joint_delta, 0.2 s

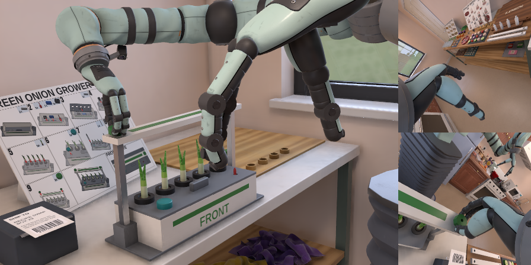R joints 56 73 -47 66 -97 116 49, 463 -411 234, -1 0 -100, -14 99 0, 20, tips 13 24 104, 20 57 105, 5 56 104. L joints 71 48 -43 119 103 -131 119, 458 115 334, 0 0 -100, -100 0 0, 81, tips 13 10 103, 18 -89 104, 3 -90 105. Torso joints 358. Base. Camera 628 387 421, -37 -90 -25, -92 39 -5

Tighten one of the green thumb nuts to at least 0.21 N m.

R497500501501501497499485t502514496i498491498m500495498 L501500499500501500501500 B500500500
